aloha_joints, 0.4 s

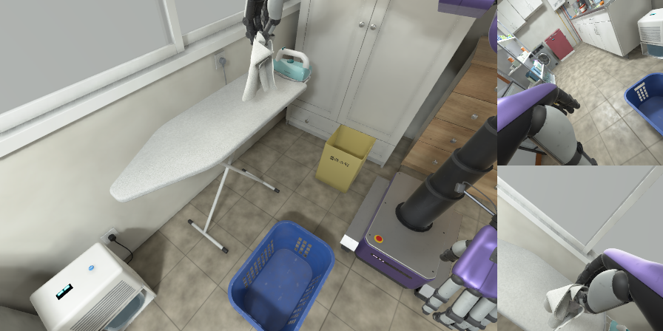R joints -67 79 83 126 52 -116 98, 439 -868 1241, 0 -9 -100, 4 -100 9, 4, tips 23 87 213, 37 116 219, 7 118 218, -22 116 213, -48 119 192. L joints 21 5 -49 100 -10 -85 49, 662 -4 791, 0 0 -100, -100 0 0, 168, tips 26 18 216, 37 -182 218, 7 -183 219, -22 -184 213, -49 -181 180. Torso joints 602. Camera 1195 -330 1591, -51 -42 -75, -62 78 -1
[0.358, 0.086, -0.847, 1.751, -0.176, -1.481, 0.853, 1.00, 0.026, 0.018, 0.216, 0.037, -0.182, 0.218, 0.007, -0.183, 0.219, -0.022, -0.184, 0.213, -0.049, -0.181, 0.180, -1.168, 1.372, 1.445, 2.196, 0.903, -2.017, 1.704, 0.02, 0.023, 0.087, 0.213, 0.037, 0.116, 0.219, 0.007, 0.118, 0.218, -0.022, 0.116, 0.213, -0.048, 0.119, 0.192, 0.602]

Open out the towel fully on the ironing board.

[0.358, 0.086, -0.847, 1.751, -0.175, -1.481, 0.853, 1.00, 0.026, 0.018, 0.216, 0.037, -0.182, 0.218, 0.007, -0.183, 0.219, -0.022, -0.184, 0.213, -0.049, -0.181, 0.180, -1.168, 1.373, 1.445, 2.196, 0.903, -2.019, 1.705, 0.00, 0.030, 0.105, 0.205, 0.036, 0.102, 0.214, 0.007, 0.112, 0.216, -0.022, 0.116, 0.213, -0.048, 0.119, 0.192, 0.602]
